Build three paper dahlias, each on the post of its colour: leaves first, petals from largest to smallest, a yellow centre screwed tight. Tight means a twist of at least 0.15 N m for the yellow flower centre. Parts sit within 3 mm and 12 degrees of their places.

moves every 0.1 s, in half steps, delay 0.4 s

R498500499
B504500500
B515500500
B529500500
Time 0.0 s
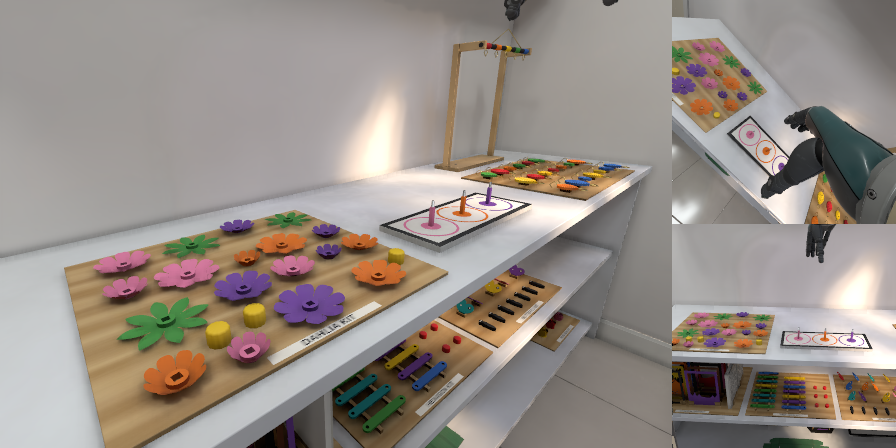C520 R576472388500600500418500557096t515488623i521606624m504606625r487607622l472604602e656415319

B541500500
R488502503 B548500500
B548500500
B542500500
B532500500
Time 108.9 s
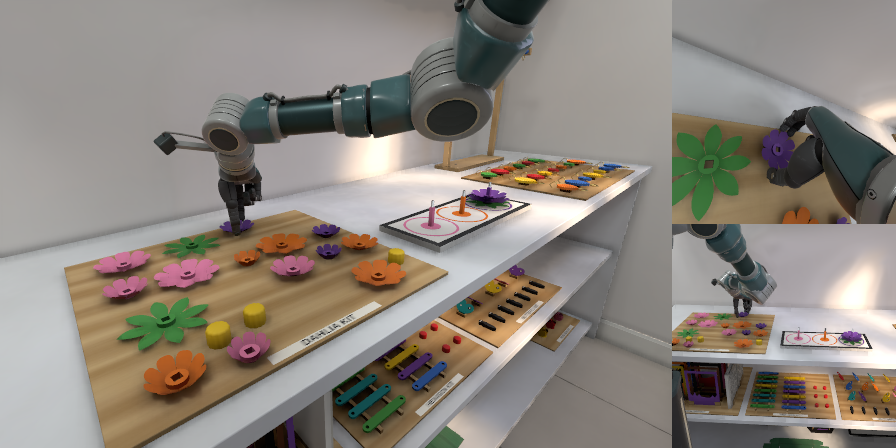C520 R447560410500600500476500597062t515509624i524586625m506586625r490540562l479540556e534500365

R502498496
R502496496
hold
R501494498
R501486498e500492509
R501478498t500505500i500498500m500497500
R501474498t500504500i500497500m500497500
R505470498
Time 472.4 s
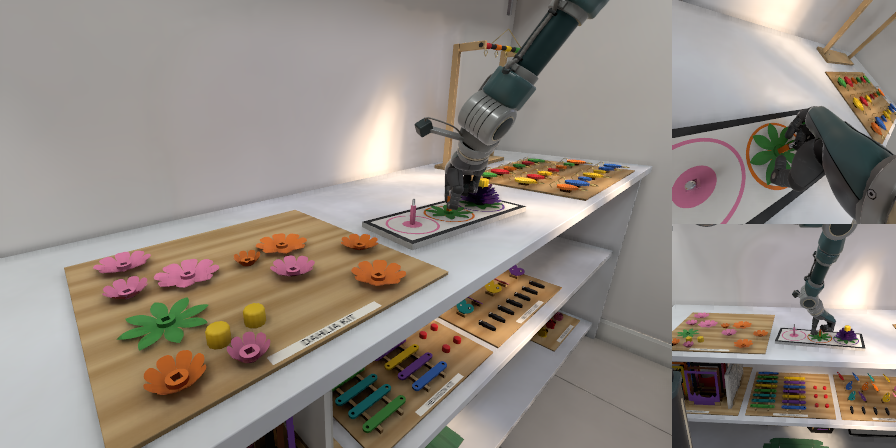C520 R558558428491600501519501598017t517525607i517569608m506544575r490541566l479539559e597441379

R501474498
R499486497
R495492496
R490492493500498500500
R481490489500496500500
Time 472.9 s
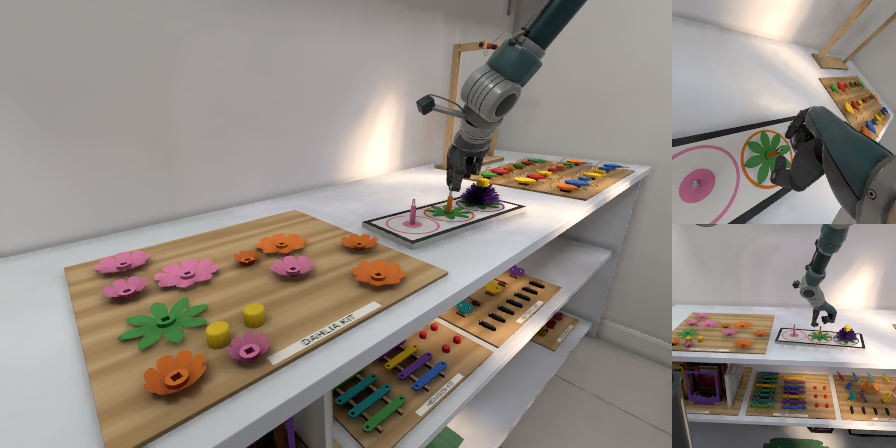C520 R558549428491600501519501598017t517525607i517569608m506544575r490541566l479539559e600434377

R472486485500494500500
R463482481500494500500
R453482477502492501500
R443488470502490501500
R434496466499488502500
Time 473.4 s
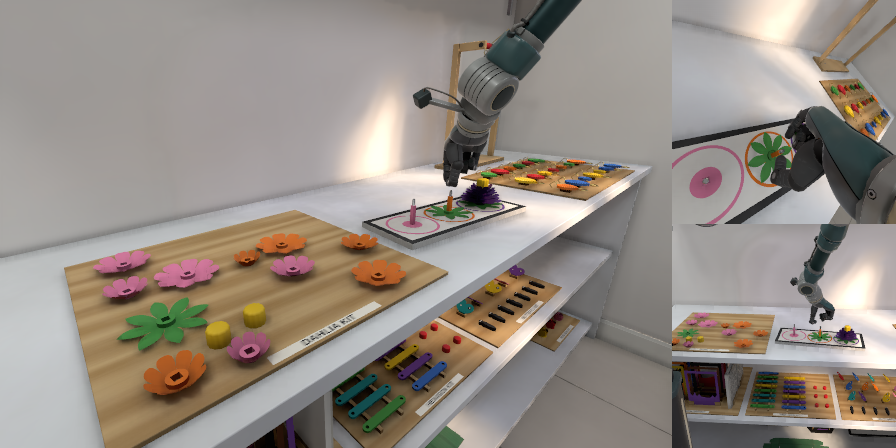C520 R555547427491600501517501599017t517525607i517569608m506544575r490541566l479539559e600433377

R424500464499488502500
R417500460499488502500
R415500460502486501500
R415500460502486501500
R416502458499486502500
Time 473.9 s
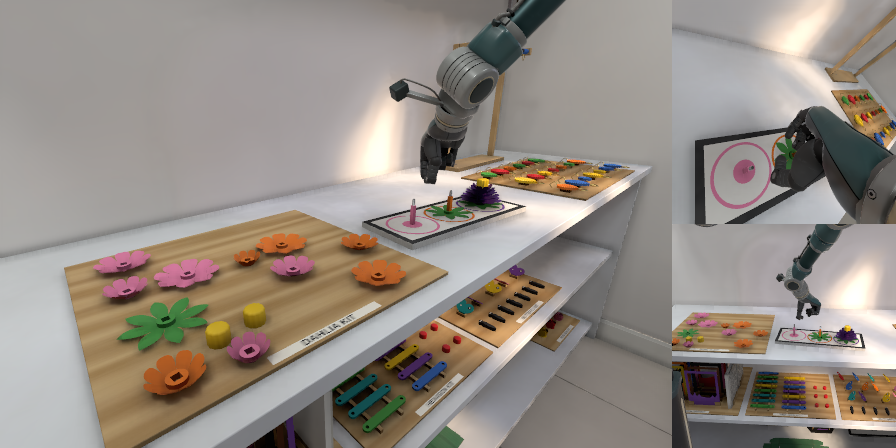C520 R538544419490599500507501600017t517525607i517569608m506544575r490541566l479539559e598437379

R416500458499486502500
R418500459501486503500
R418502459501486503500
R415504460501486503500e451540511
R416506462499486502500
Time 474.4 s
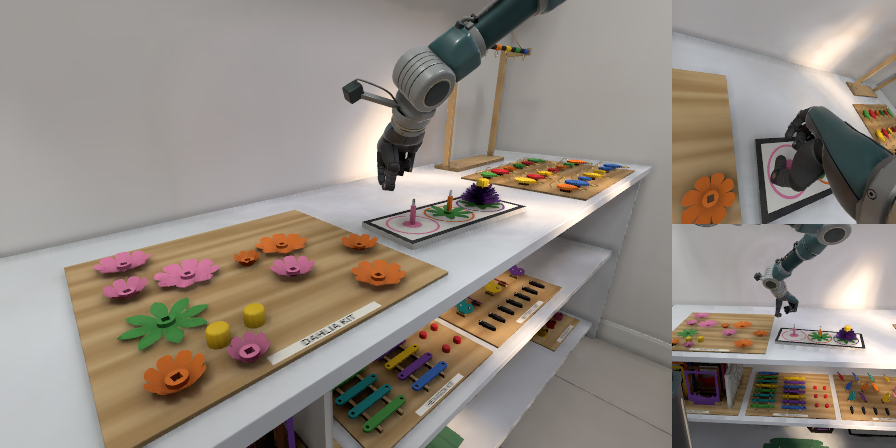C520 R515544409489599498495501600017t517525607i517569608m506544575r490541566l479539559e590448382

R418512463499488502500
R425520462500488500500
R431524464502488501500
R436526467501488503500
R445526471501490503500
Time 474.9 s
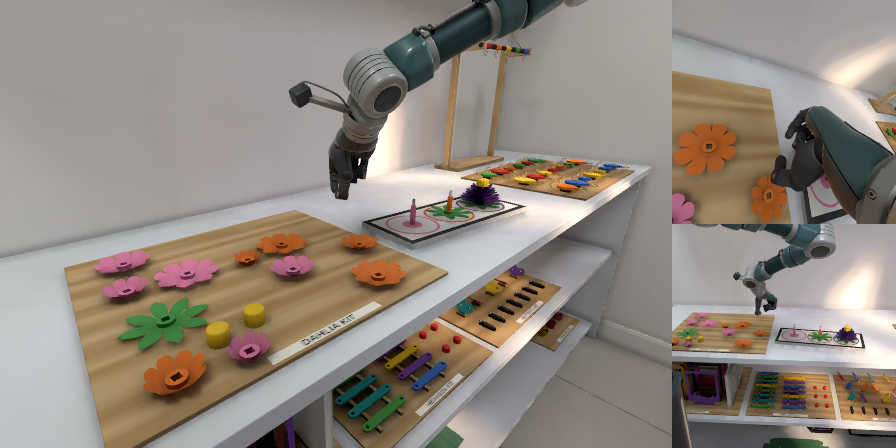C520 R495546400488599497483501599017t517525607i517569608m506544575r490541566l479539559e580458384

R456524476501492503500
R464520482500494500500
R474514484500494500500
R483508490
R491506491
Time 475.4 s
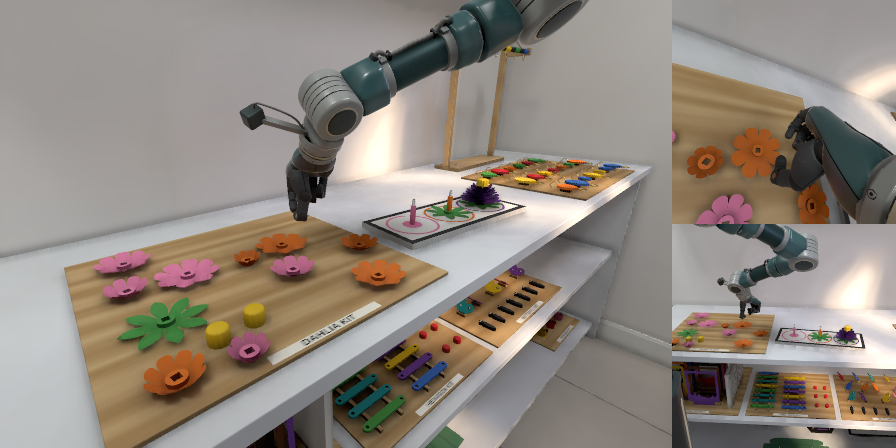C520 R477553392487599496473500596017t517525607i517569608m506544575r490541566l479539559e567470383

hold
hold
R501498498
hold
hold
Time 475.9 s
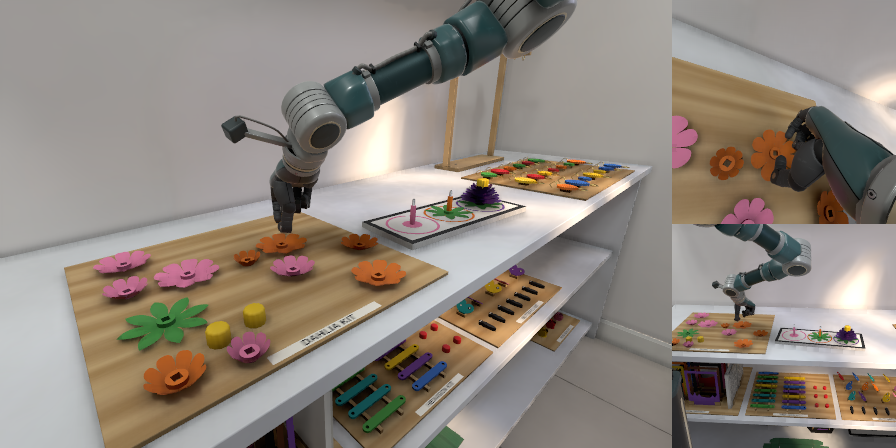C520 R472556390487599496470500595017t517525607i517569608m506544575r490541566l479539559e561474381

R501504498
R501508498
R502508496
R499508497
R499508497
R501508498
R501508498
R501508498e496498500
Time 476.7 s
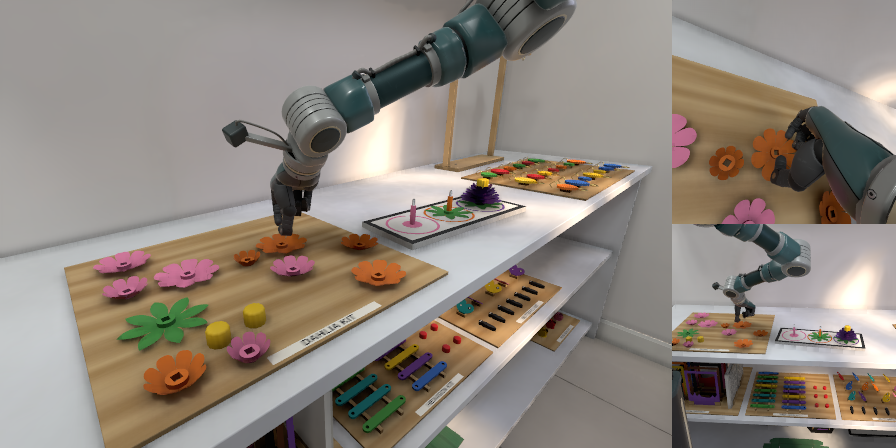C520 R472557390487599496470500595017t517525607i517569608m506544575r490541566l479539559e561475381

R501508498
R499506497
R500508496
R501508498
R501508498
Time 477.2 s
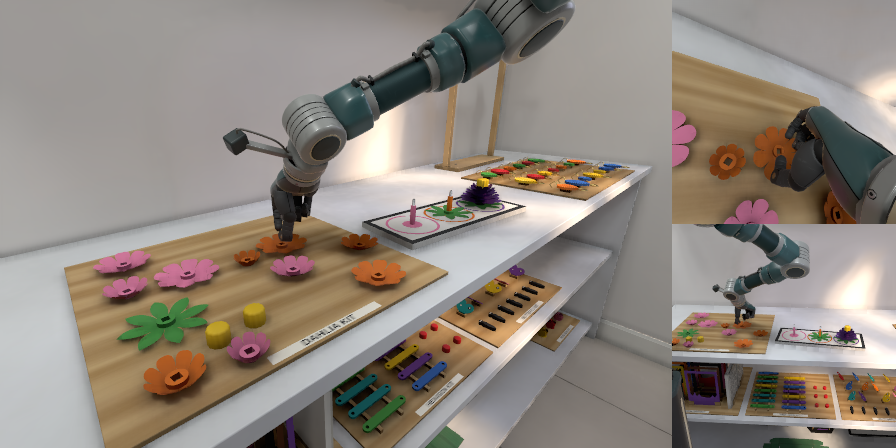C520 R472560390487599496470500595017t517525607i517569608m506544575r490541566l479539559e560475381

R499508497
R499508497
R501506498
R503504499
hold
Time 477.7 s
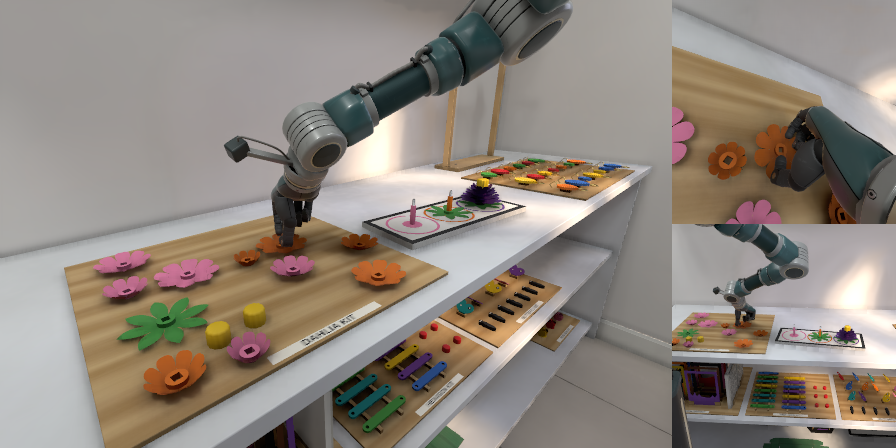C520 R472563390487599496470500595017t517525607i517569608m506544575r490541566l479539559e559477380

R502502496
R500502496
R499502497
R501502498
R501498498
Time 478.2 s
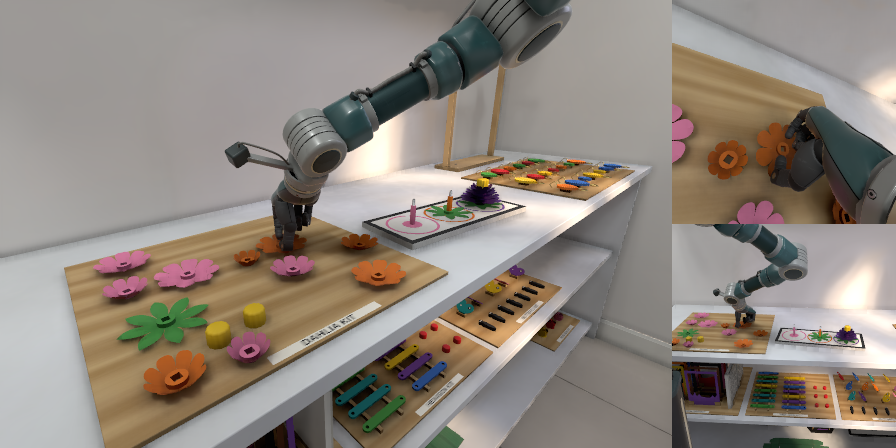C520 R472564390487599496470500595017t517525607i517569608m506544575r490541566l479539559e559477380

hold
hold
hold
hold
hold
Rt501503500i500497500
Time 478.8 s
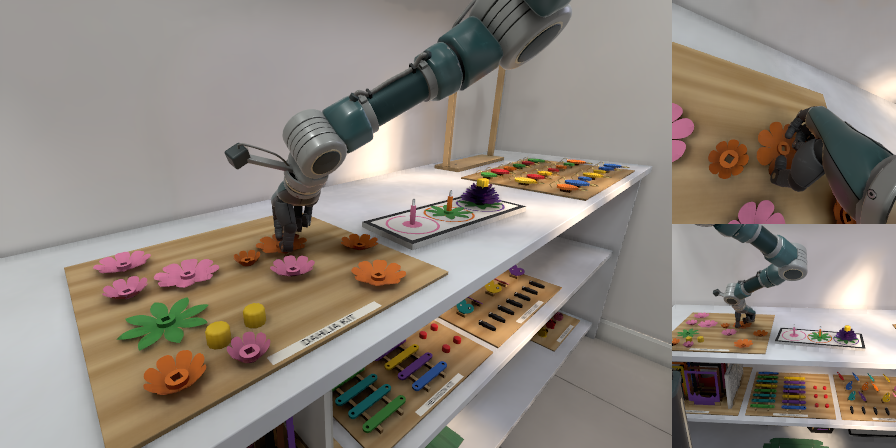C520 R472565390487599496470500595017t517525607i517569608m506544575r490541566l479539559e559478379

Rt501505500i501495500
R501500498
Ri500495500
R502500496i500495500
Rt500502500i500495500
Rt500502500i500501500
R501500498t500502500i500502500
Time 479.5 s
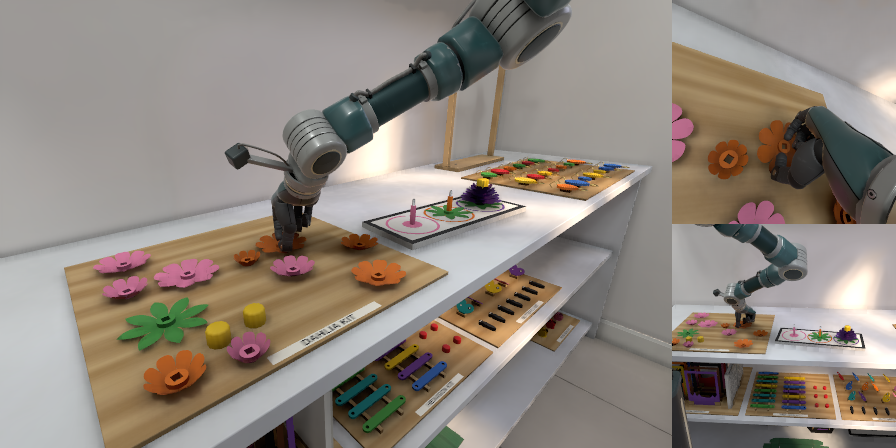C520 R472565390487599496470500595010t518529607i518564608m506543575r490541566l479539559e559478379

Rt500501499i501497499m500500499
Rt500503498i501493498m500500497r500500497l500500498
Rt500502498i501494498
Rt500505498i500494498m500500497r500500497l500500497
Ri501494498m500500497r500500497
Rm500500497r500500497l501500498
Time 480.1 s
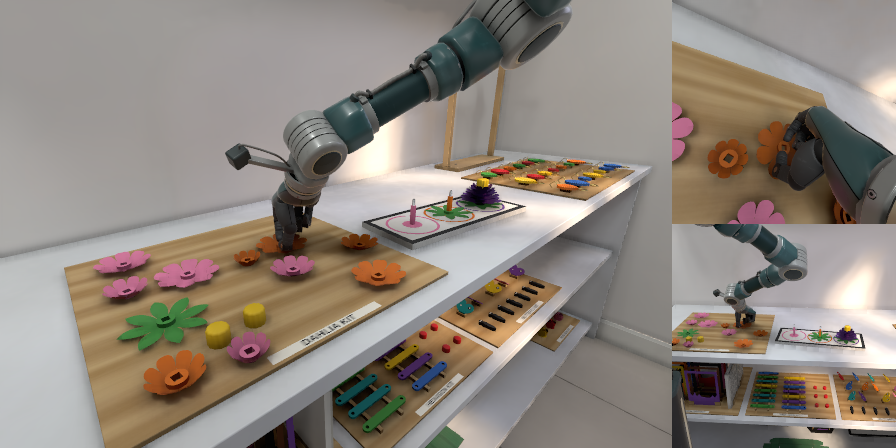C520 R472565390487599496470500595007t518531607i518562608m506543574r490540566l479539559e559478379

Rm500500497r500500497l501501498
hold
Rm500500497r500500497l500500498
hold
Rm500500497r500501497l500500498
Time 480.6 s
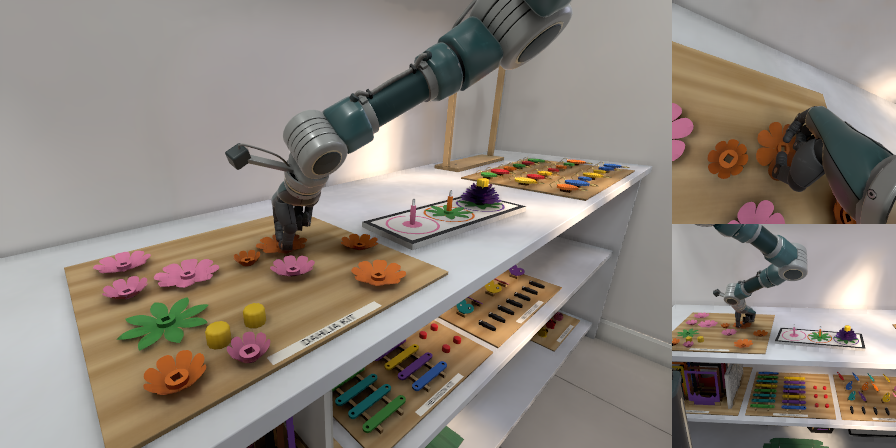C520 R472565390487599496470500595007t517530607i518561608m506543569r490540561l479540555e559478379

R501498498
R501494498
R499490497t501504497m500501498r499501499l500501499
R499482497
R501472498
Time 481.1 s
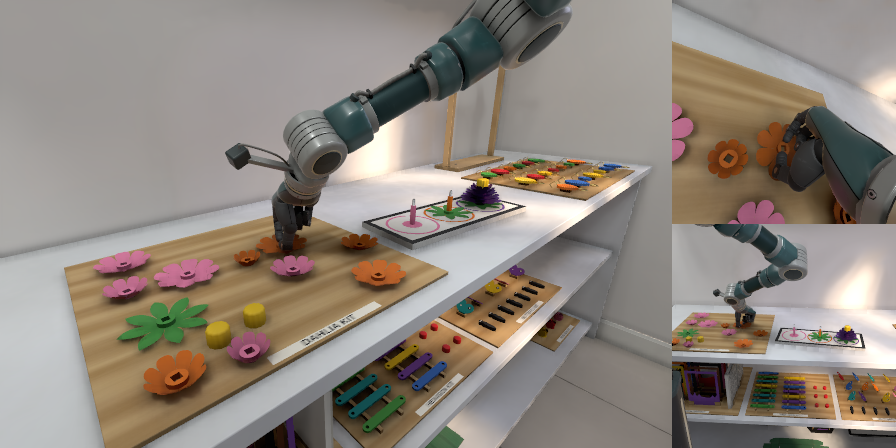C520 R472565390487599496470500595007t517530607i518561608m506544565r491541557l479540552e559478379

R508462501
R517458506
R537454515500502500500
R552452521
R565456527500502500500
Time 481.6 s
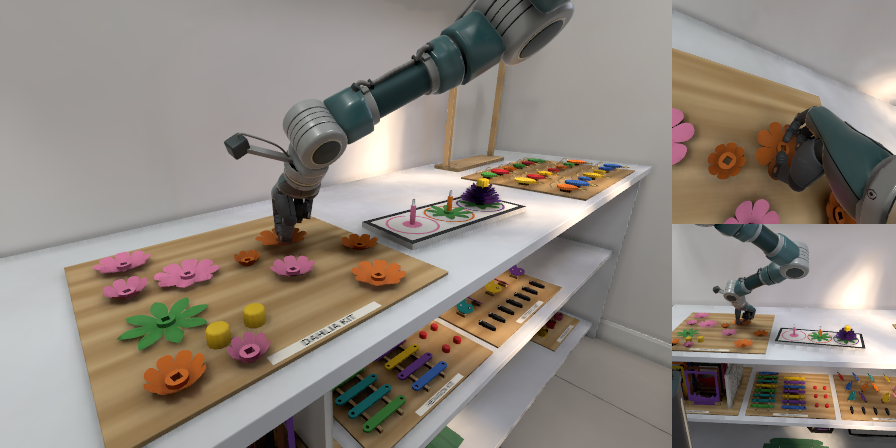C520 R473559390487599496470500595008t518530607i518561609m506545563r490542556l478541551e561475381

R573464528500504500500
R580472532501504498500
R583478535
R584486538500502500500
R583492535500504500500
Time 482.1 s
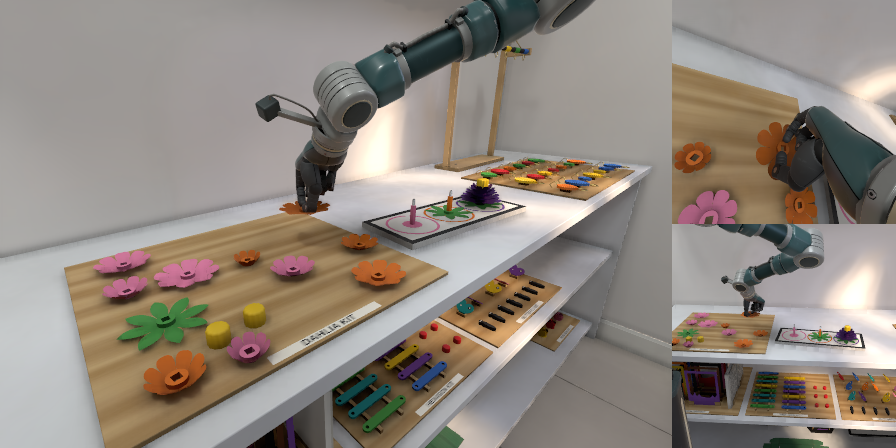C520 R487548396487599496472500596008t518531607i518561609m506545563r490542556l478541551e575464383

R583496535
R585498536499504497500
R587500537
R584500538500504500500
R583500535
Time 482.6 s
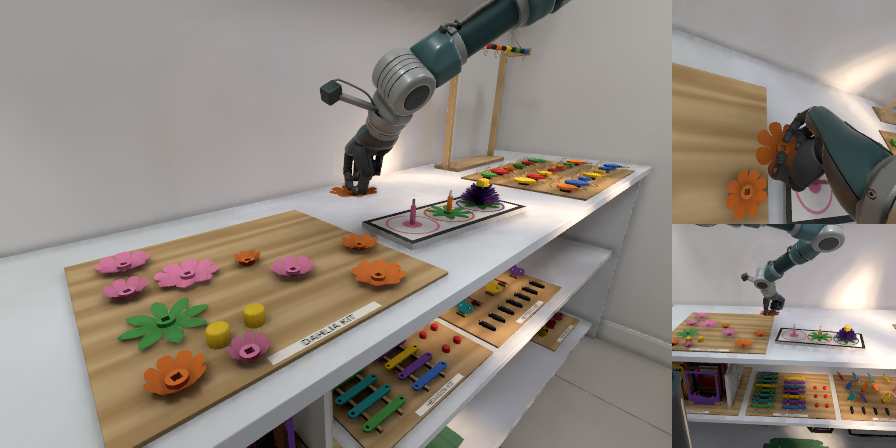C520 R509545406487599497475500597008t518531607i518561609m506545563r490542556l478541551e590449381

R584500533501504498500
R583502535
R582502537501504498500
R576502532
R567502526
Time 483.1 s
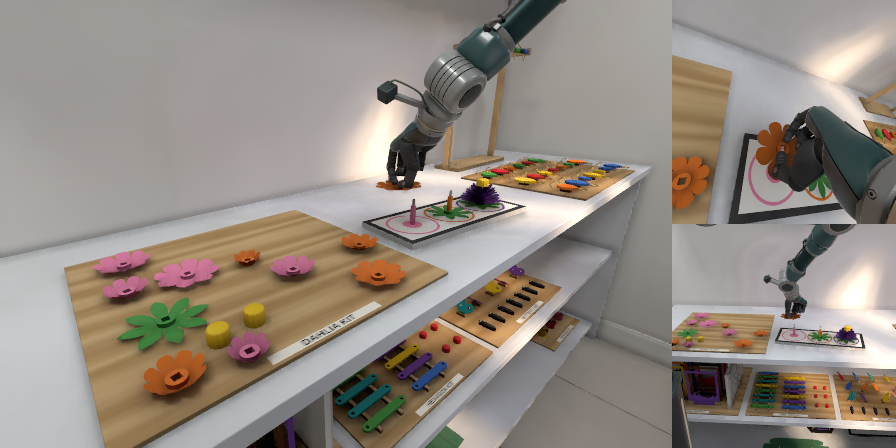C520 R530545415488599497477500597008t518531607i518561609m506545563r490542556l478541551e597439379

R556504521500502500500
R549506518
R537508515
R530506511503502499500
R519504506
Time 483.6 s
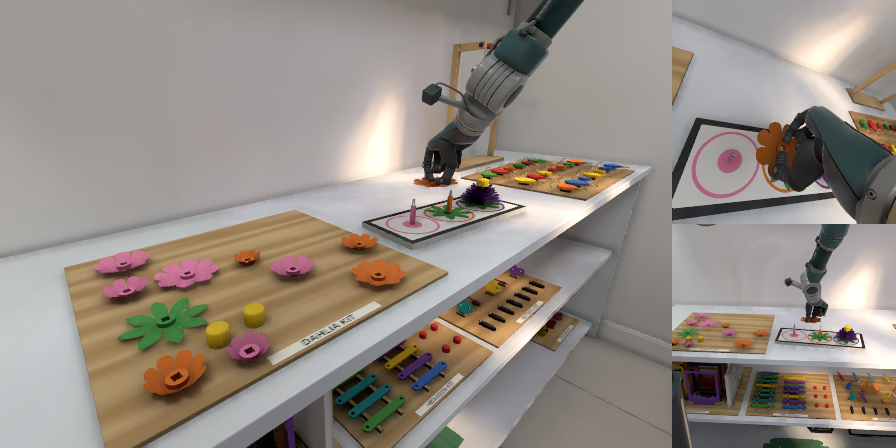C520 R550546424489599497480500598007t518531607i518561609m506545563r490542556l478541551e601431377

R511500505
hold
R501498498
hold
hold
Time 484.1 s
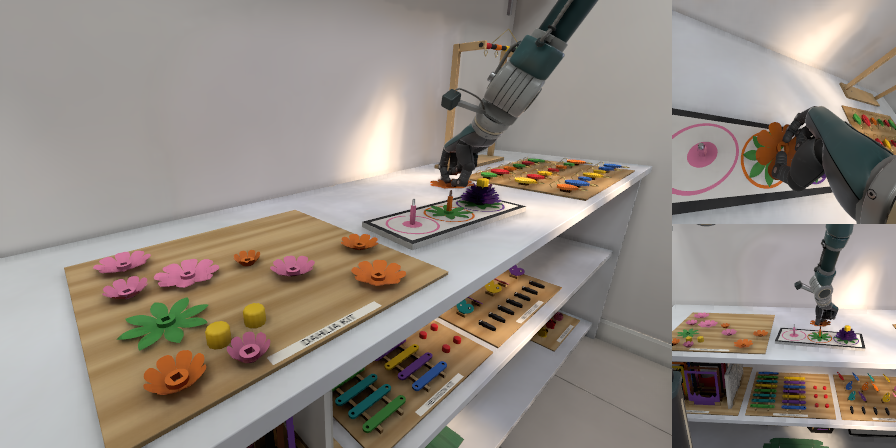C520 R559548428489599498481500598007t518531607i518561609m506545563r490542556l478541551e601430376

hold
R499500497501498503500
R497502497502498505500
R497504497
R497504497501498503500
R499504497
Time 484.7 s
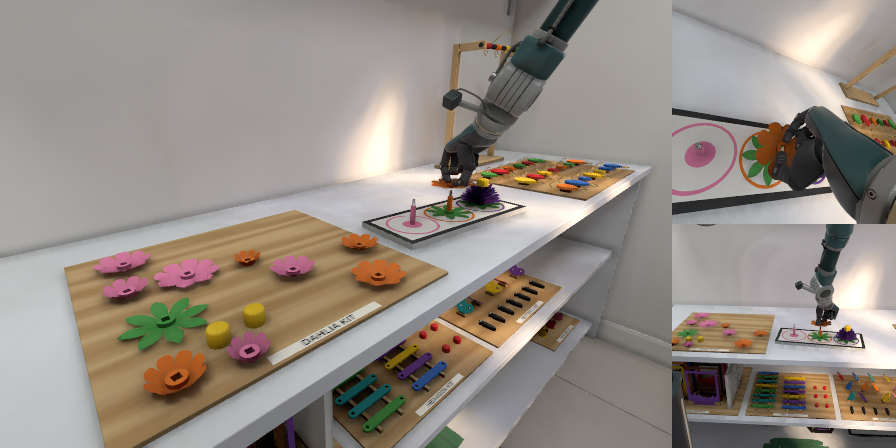C520 R559548428489599498481500598007t518531607i518561609m506545563r490542556l478541551e601430376

R499506497
R499506497
R499508497
R499506497
R499506497
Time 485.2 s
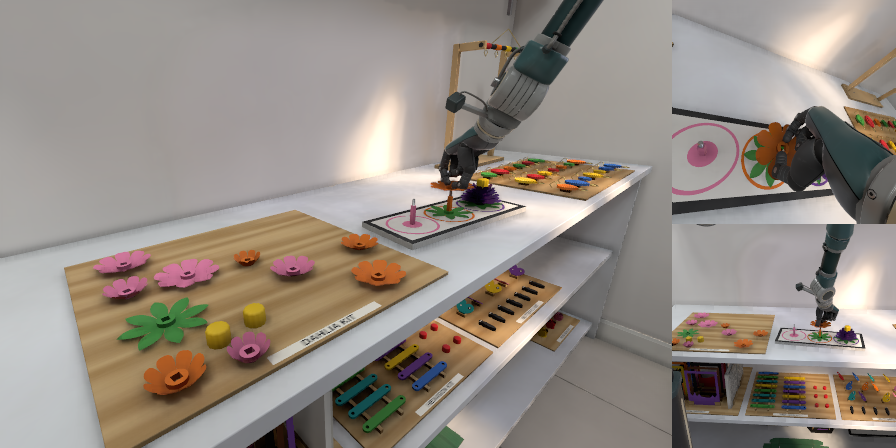C520 R558549428486599499479498598007t518531607i518561609m506545563r490542556l478541551e601431376

R500506500
R501506498
R499502497
hold
hold
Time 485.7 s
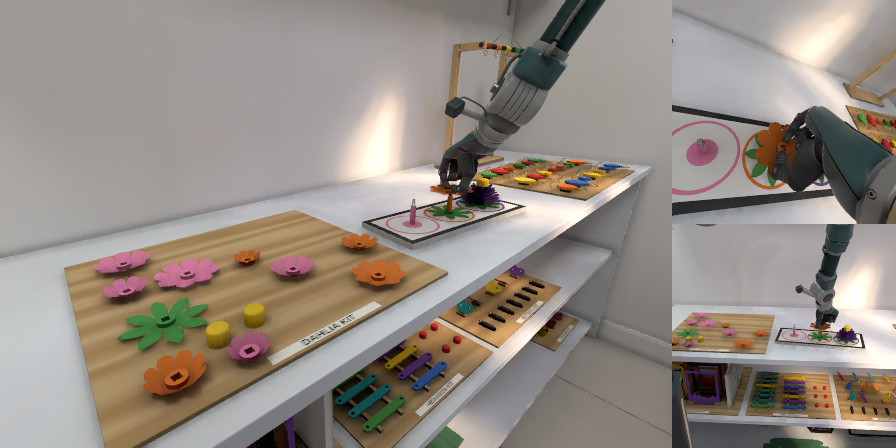C520 R558552428486599499479498598007t518531607i518561609m506545563r490542556l478541551e601433377

hold
hold
R499500497502500501500t500504498i501494496r500501499
hold
R500500500503498499500
R500500500
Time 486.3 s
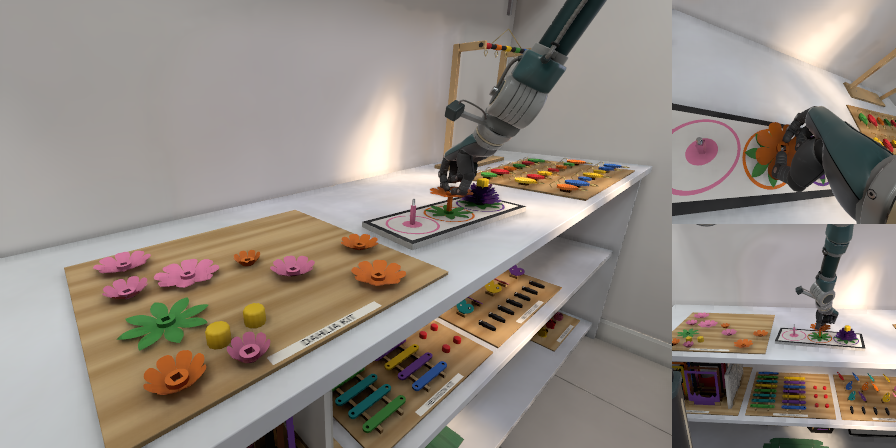C520 R558552428486599499479498598007t518531607i518561609m506545563r490542556l478541551e600433377

R499502497
R499502497
R499502497
R499502497
R499502497
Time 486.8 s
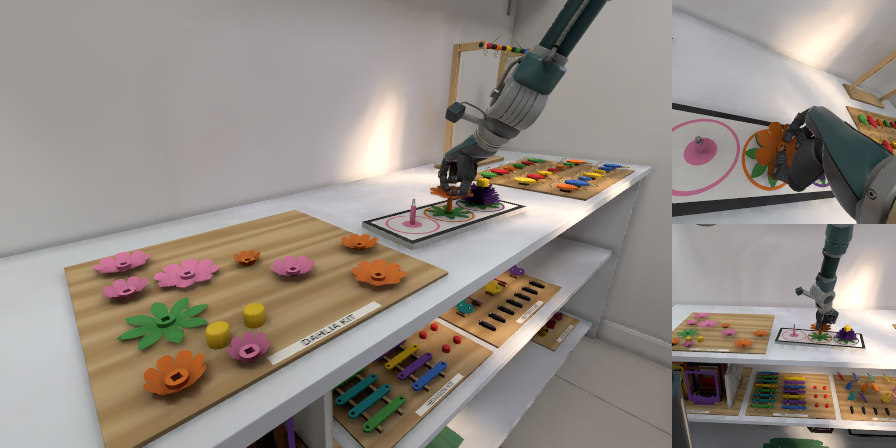C520 R558553428486599500479497598008t518531607i518561608m506545563r490543556l478541551e600434377

R499504497
R499508497
R499510497
R499508497
R499508497
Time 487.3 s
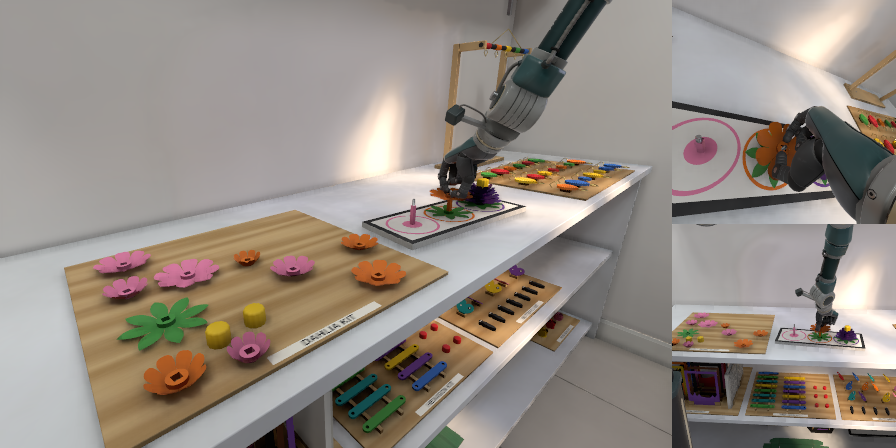C520 R558554428486599500479497598008t518531607i518561608m506545563r490543556l478541551e600435377

R499508497
R499508497
R498508499
R498510499
R499510497
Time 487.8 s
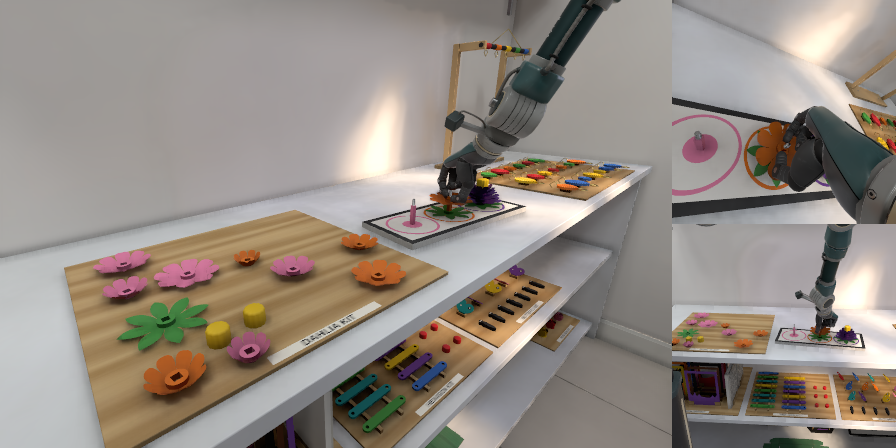C520 R558557428486599500479497598008t518531607i518561608m506545563r490543556l478541551e599437378

R499508497
R499508497
R499506497
R499504497
R499502497
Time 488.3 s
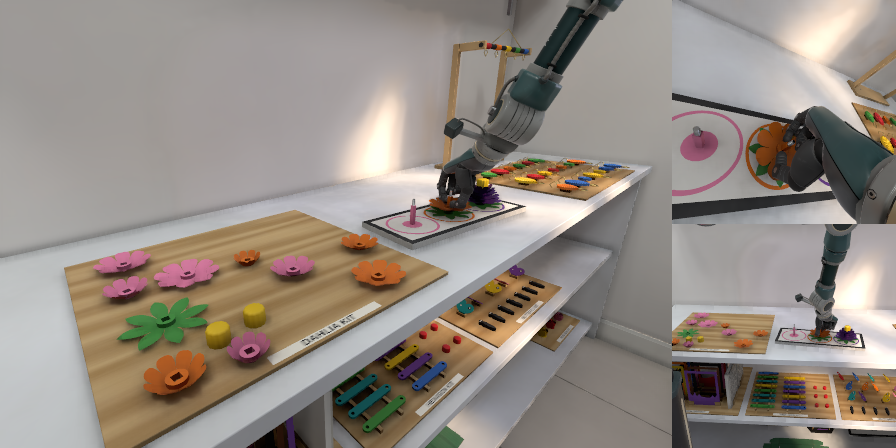C520 R558560428486599500479497598008t518531607i518561608m506545563r490543556l478541551e598440378

hold
R499498497
hold
hold
hold
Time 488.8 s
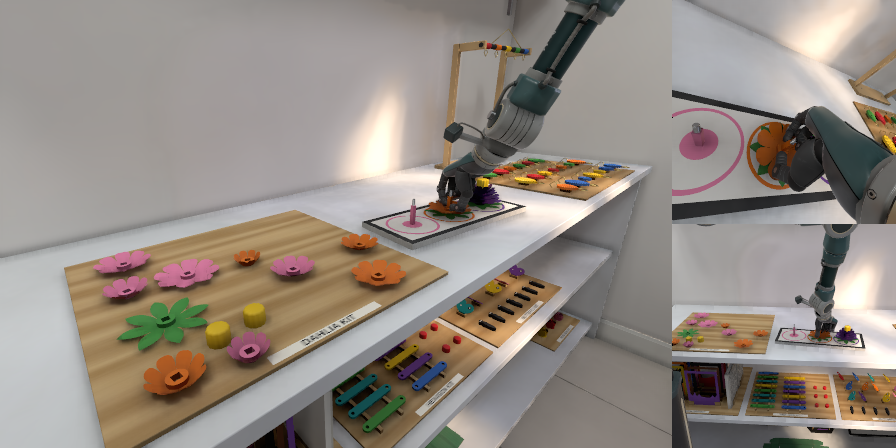C520 R558561428486599500479497598008t518531607i518561608m506545563r490543556l478541551e598441378

hold
hold
Rt500502499i500497499
Rt500500499i500499500
Rt500499500i500501500
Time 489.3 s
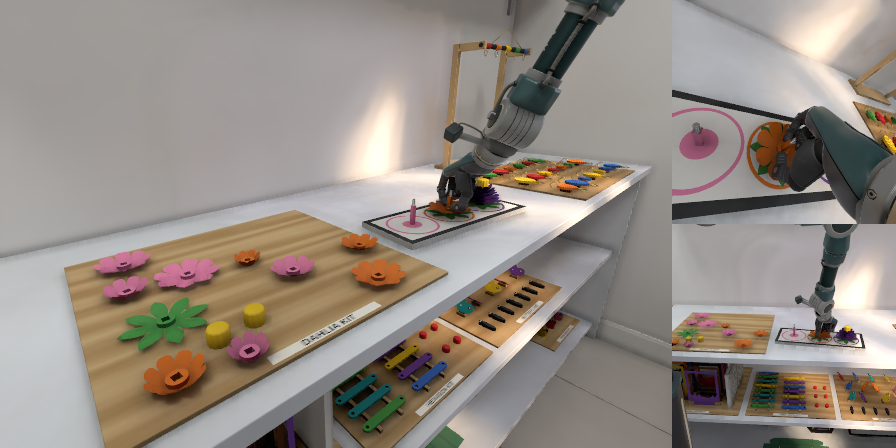C520 R558561428486599500479497598007t518531607i518561608m506545563r490543556l478541551e598441378

Rt500498500i500502500
Rt500497501i500503500
Rt499494500i499507500m500499504r500498502l500499502
Rt499494501i499507500m500499506r500498506l500498505
Rt499495500i499506499m500500507r500499505l500499504
Rt499497499i499504500m500500506r500500503
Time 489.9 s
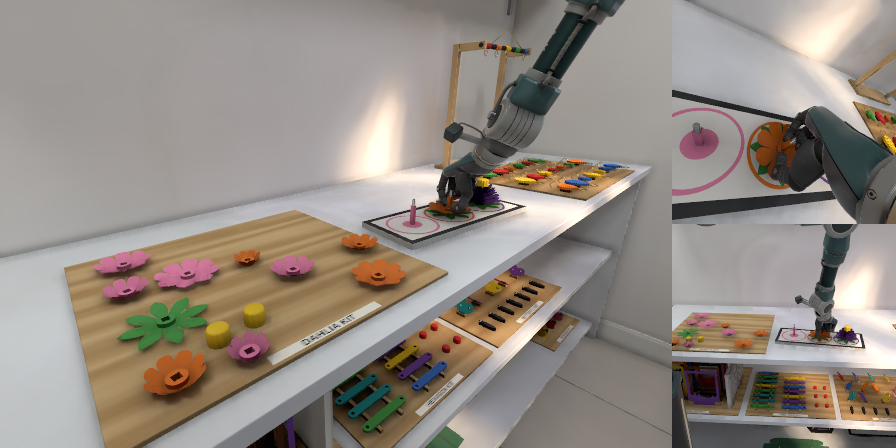C520 R558561428486599500479497598010t518529607i518563608m506545563r490543556l478541551e598441378

Rm500500505r500500502l500500502
Rm500500504r500500502
Rt500501500i500499500r500500505l501499504
Rt501505499i501495499m500500499r500500502l501500501
Rt501506499i501494498m500500497r500501498l501501498
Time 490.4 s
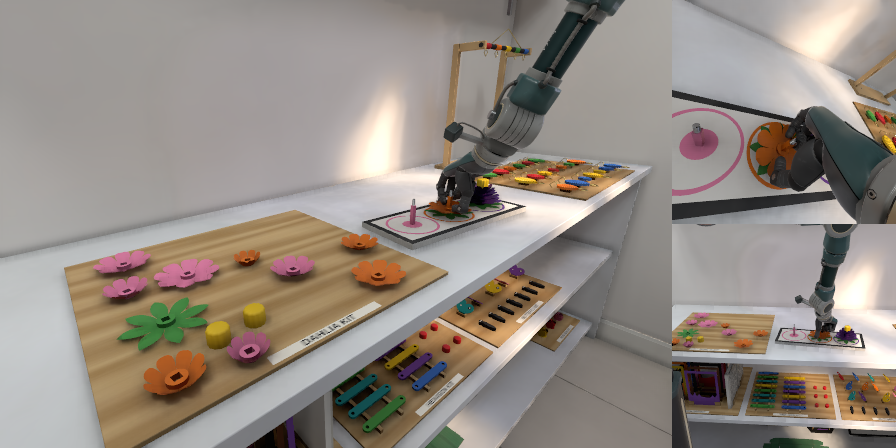C520 R558561428486599500479497598020t517523606i517571607m506544572r490541561l478540556e598441378

Ri501496499r500500497l501500497
Rt500502500i500499500m500500497r500500497l500500498
Rt500499500i500501501m500500497r500500497l500500498
Rm500500497
Rr500501499l500501499
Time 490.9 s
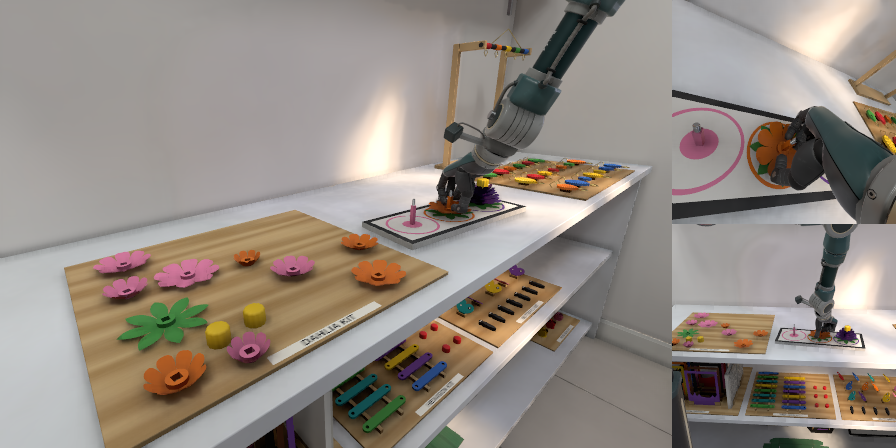C520 R558561428486599500479497598012t517528605i518566606m506544571r490541562l479540556e598441378

hold
Ri500501500r500500501l500500501
Rt500499501i500502501m500500501r500500502
R498496499m500500502r500499502l500499502
R498490499m500500503r500499502
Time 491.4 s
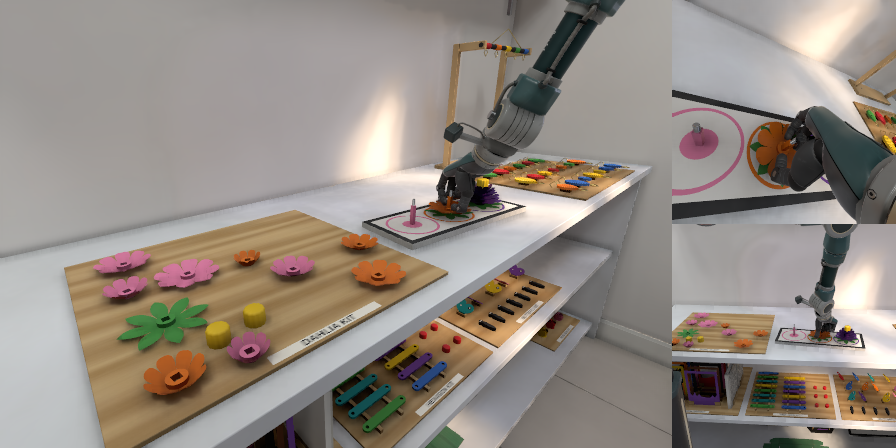C520 R558561428486599500479497598013t517527605i518566607m506544568r490541560l479540554e598441378

R499486497t500499500i499501500m500500503r500500502l501500502
R499478497t500498500i499501500m500500505r500500504l501499503
R499468497r500500502
R499462497i500501500r500500502l500500502
R499462497r500500501
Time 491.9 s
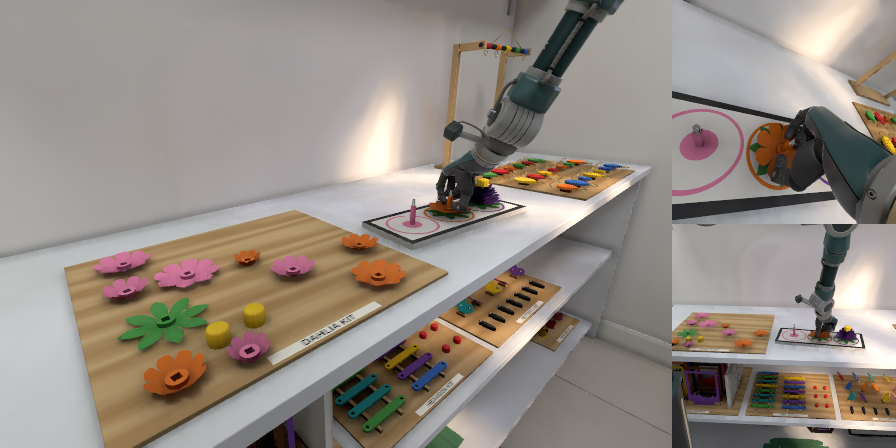C520 R558560428486599500479497598015t517526606i518568608m506544570r490540562l478539556e598440378

R499464497
R499466497
R497474497
R496484494
R490490484
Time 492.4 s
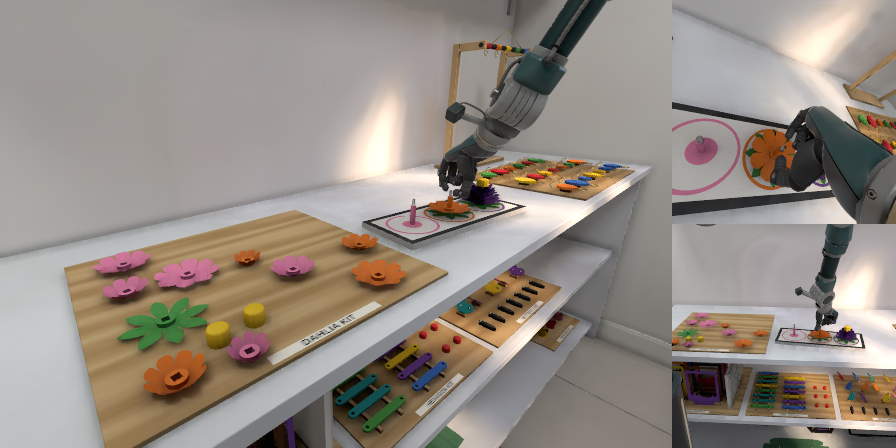C520 R558552428486599500479497598017t517524606i517569608m506544574r490541566l479539559e600434377

R485486476
R479482464501500498500
R470480454500500496500
R463486442
R455494434500500496500
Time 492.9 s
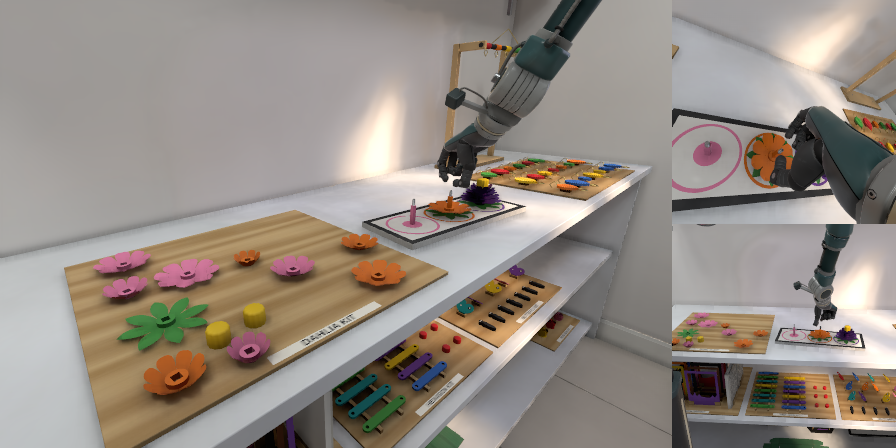C520 R556546425486599500479497598017t517524606i517570608m506544574r490541566l479539559e602428376

R451500428
R449502422500500496500
R446504421500500496500
R447504419500500496500
R447504419500500496500
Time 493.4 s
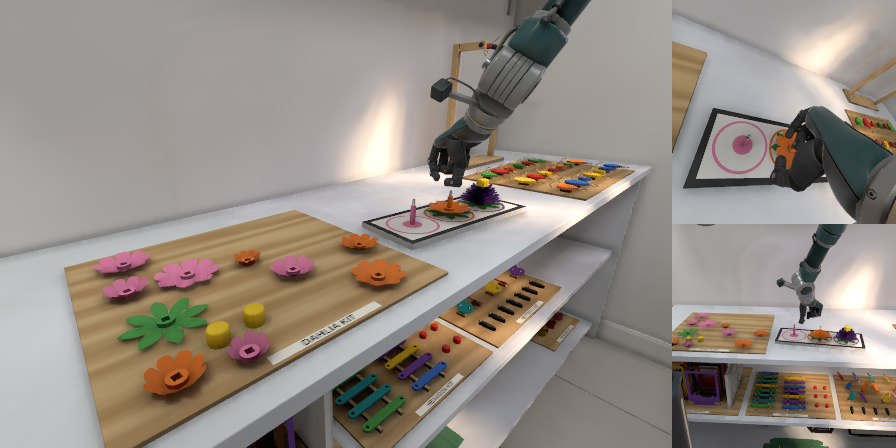C520 R546544410490599500479498598017t517524606i517570608m506544574r490541566l479539559e602428376

R448504420500500496500
R448506420500500496500
R448508422500500496500
R449514424500500496500
R450520425500500496500
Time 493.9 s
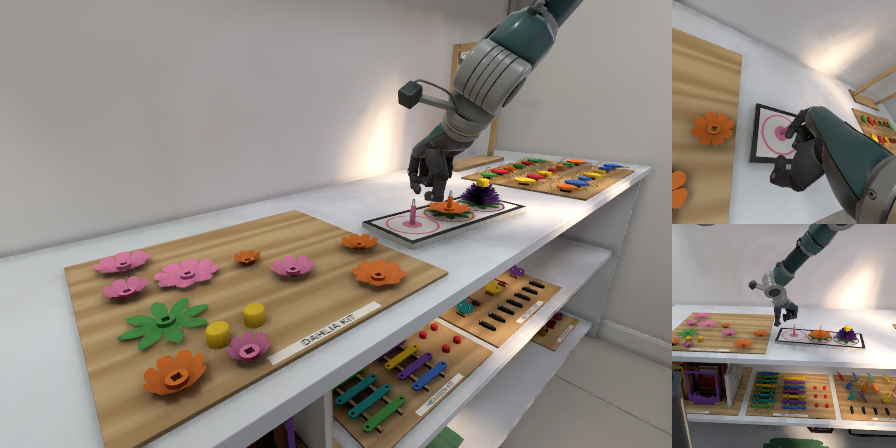C520 R533545391493600500479498598017t517524606i517570608m506544574r490541566l479539559e599436378

R455524429e456576500
R460524438499500497500
R468520450
R475518458499500497500
R484514468501500498500
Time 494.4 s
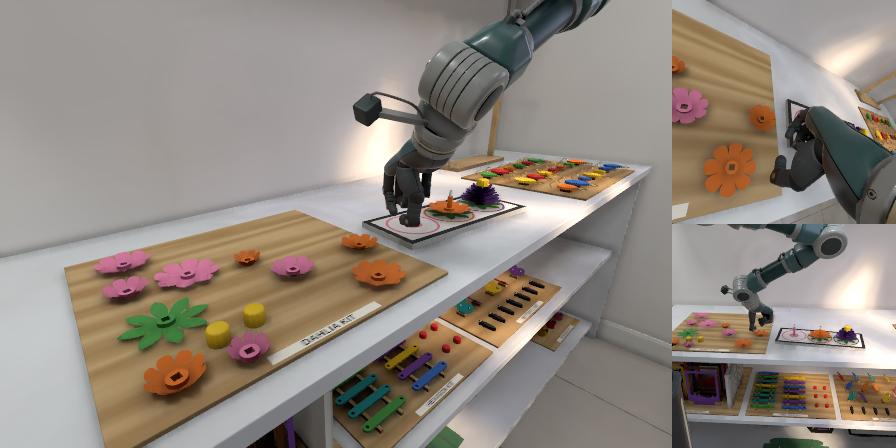C520 R519549370498600500479500598017t517524606i517570608m506544574r490541566l479539559e588460380

R488508479501500498500
R494504489
R498500495
hold
hold
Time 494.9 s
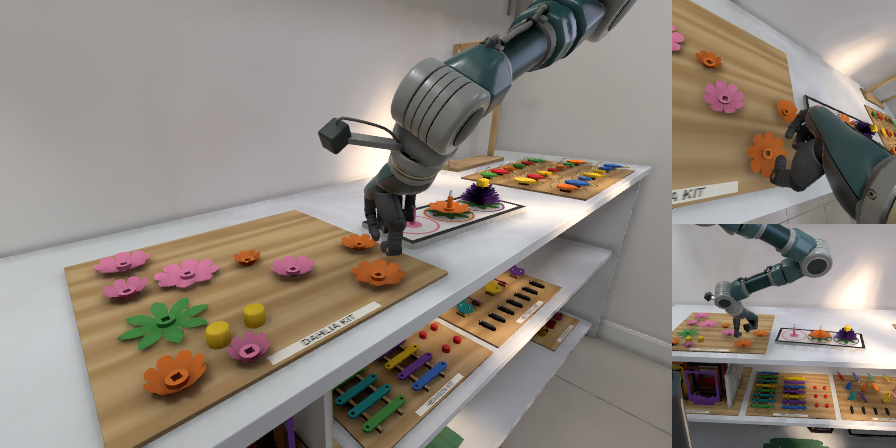C520 R513553360500600500479500598017t517524606i517570608m506544574r490541566l479539559e581471378

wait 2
Rt500498504i499504506
Rt501489514i498515515
Rt502476517i498527516
Rt498471513i499530509
Rt498475504
Rt498487500i501509499
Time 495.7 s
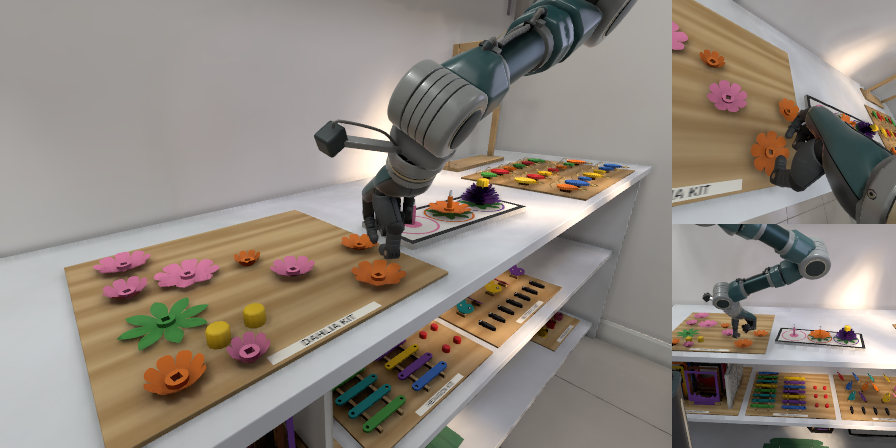C520 R512554360500600500479500598020t517523608i516572612m506544574r490541566l479539559e580472378

Rt499494498
hold
hold
R499500497t499507501i500497501
R499504497t499510502i499492502
